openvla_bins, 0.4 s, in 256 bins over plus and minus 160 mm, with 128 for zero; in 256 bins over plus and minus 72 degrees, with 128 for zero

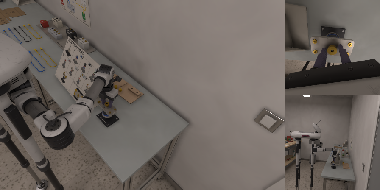R -196 49 1062, -11 70 70, 88 40 -26, 35. Base. Camera 935, 10 -70 -71

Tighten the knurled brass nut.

128 128 128 134 89 90 0 128 128 128
